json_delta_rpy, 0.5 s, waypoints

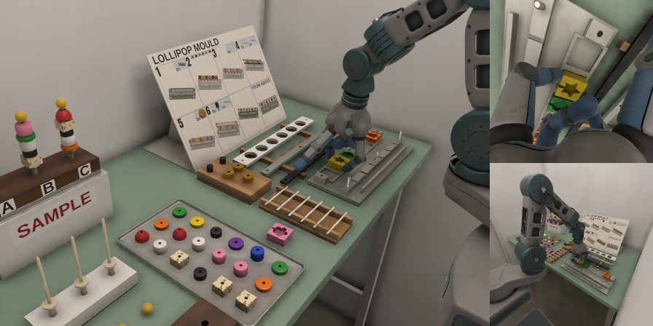R 515 -135 889, 9 -5 -99, 93 -35 10, 40, tips 0 -30 158, 129 0 133, 0 29 161, 23 0 99. Base. Camera 125 749 1434, 52 -67 -52, -77 -63 4

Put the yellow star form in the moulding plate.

{"arm": {"position": {"x": -1.7, "y": 0.8, "z": -2.0}, "rotation": {"roll": 0.0, "pitch": 0.0, "yaw": 0.1}, "grip": 0.15, "thumb": {"thumb_x": 0.0, "thumb_y": 2.7, "thumb_z": -1.7}, "index": {"index_x": -0.1, "index_y": 0.0, "index_z": 0.2}, "middle": {"middle_x": 0.0, "middle_y": -7.2, "middle_z": -2.4}, "ring": {"ring_x": -0.1, "ring_y": 0.0, "ring_z": 0.0}}}
